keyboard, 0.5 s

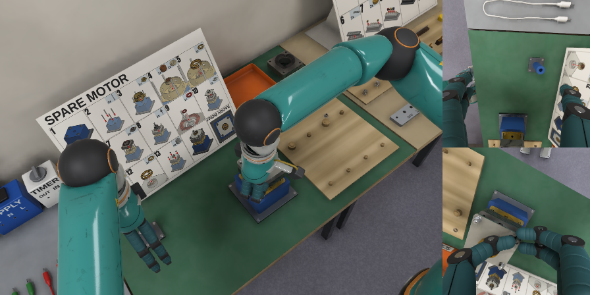R 13 649 348, 2 99 11, -44 10 -89, 2, tips 0 -10 130, 12 8 130, -12 10 131. L -217 606 237, 0 100 0, -57 0 82, 126, tips 0 76 146, 12 -74 147, -12 -74 147. Base. Camera 778, -9 82 56, 99 11 0

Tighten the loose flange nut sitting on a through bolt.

R> a2 f1 s2 e37 j4 x2 thumb 0 2 -3 index 0 -2 -2 middle 0 -2 -3 L> x1
